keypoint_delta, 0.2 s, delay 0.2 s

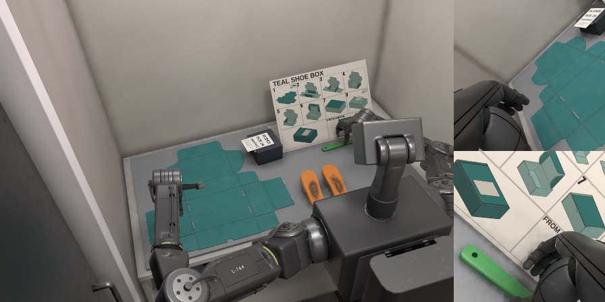R 369 1143 1302, -2 100 7, -26 -7 96, 35, tips 13 16 104, 18 63 105, 3 64 105, -10 64 102, -23 66 91. L -222 899 803, 0 100 0, 26 0 -97, 81, tips 13 10 103, 18 -89 104, 3 -90 105, -11 -90 102, -24 -88 86. Base. Camera 1203, -6 67 74, 100 9 0

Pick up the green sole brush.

R498515508502500496499500504t500500500i500500500m500500500l500500500 L500500500 B500500500
